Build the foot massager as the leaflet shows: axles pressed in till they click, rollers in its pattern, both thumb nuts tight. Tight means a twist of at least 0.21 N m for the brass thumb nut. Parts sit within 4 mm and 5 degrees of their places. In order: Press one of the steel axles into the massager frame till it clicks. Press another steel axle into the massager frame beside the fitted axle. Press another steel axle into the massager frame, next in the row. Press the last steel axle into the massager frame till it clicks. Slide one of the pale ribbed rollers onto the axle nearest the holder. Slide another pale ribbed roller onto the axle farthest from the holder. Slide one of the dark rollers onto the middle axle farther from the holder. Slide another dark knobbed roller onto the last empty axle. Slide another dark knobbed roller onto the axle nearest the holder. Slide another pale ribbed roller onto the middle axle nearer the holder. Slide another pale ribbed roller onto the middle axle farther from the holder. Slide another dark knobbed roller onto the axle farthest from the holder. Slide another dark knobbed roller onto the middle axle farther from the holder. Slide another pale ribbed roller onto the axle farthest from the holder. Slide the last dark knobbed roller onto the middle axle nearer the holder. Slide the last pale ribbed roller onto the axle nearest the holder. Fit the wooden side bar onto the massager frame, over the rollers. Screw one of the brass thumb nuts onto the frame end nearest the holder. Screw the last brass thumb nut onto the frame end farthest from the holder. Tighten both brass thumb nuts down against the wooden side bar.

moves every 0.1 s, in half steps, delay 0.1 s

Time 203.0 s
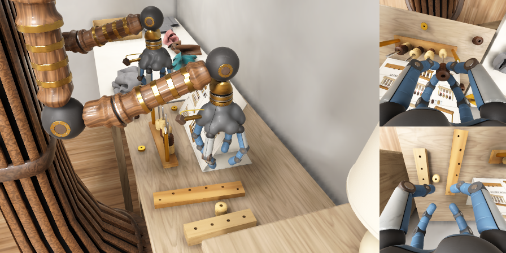C534 R517656442500600500550500587058t500461678i539500679m500539678r460500678e417616432 L465661548500600500406500533031t500526678i525500679m500475678r474500679e364612561

L498512501
L498510501
L497510499i483498491r518502491
hold
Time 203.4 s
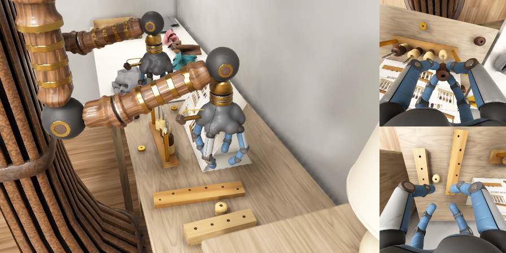C534 R517656442500600500550500587058t500461678i539500679m500539678r460500678e417616432 L466664548500600500406500533031t500526678i525500679m500475678r474500679e364612561

hold
hold
L500526500e499500510
L500554500
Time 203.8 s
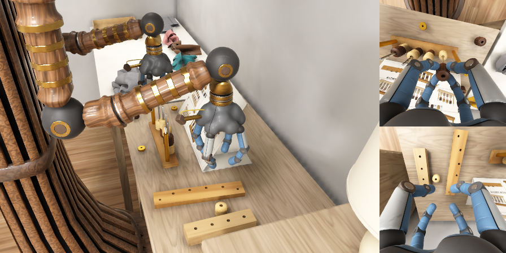C534 R517656442500600500550500587058t500461678i539500679m500539678r460500678e417616432 L465665548500600500406500533031t500526678i525500678m500475678r474500679e363612561

L498572501
L498578501
L497568499
L497550499
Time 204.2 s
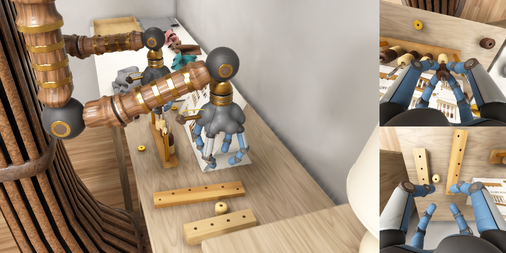C534 R517656442500600500550500587058t500461678i539500679m500539678r460500678e417616432 L466680548499600500406500533031t500526678i525500678m499475678r474500679e363612562

L497526499
L497508499
hold
hold
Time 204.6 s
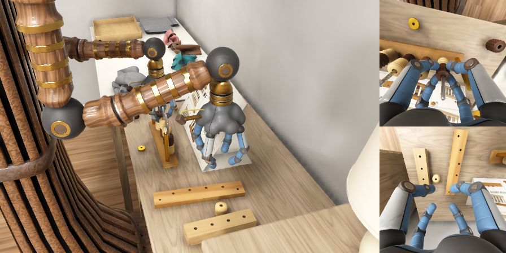C534 R517656442500600500550500587058t500461678i539500679m500539678r460500678e417616432 L465687548500600500406500533031t500526678i525500678m499475678r474500679e362612562

L500500500t500491496i487499494m502513494r514501493
Lt500497499i496500498m501504498r505500498
Lt500501500i501500500m500499500r499500500
L497498499t500501500i501500500m500499500r499500500
Lt500502500i501500500m500498500r498500500
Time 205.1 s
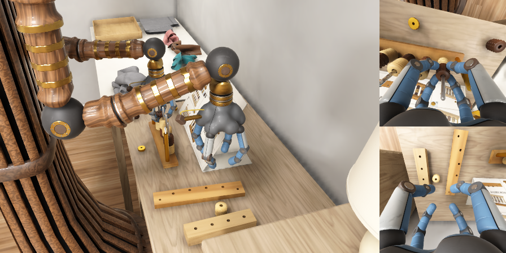C534 R517656442500600500550500587058t500461678i539500679m500539678r460500678e417616432 L466687548500600500406500533034t500527679i527500679m500474679r473500679e362612562

L498494501t500502500i502500500m500498500r498500500
L498476501t500506500i506500500m500494500r494500500
L497456499t500511500i511500500m500489500r489500500
L495432503t500509500
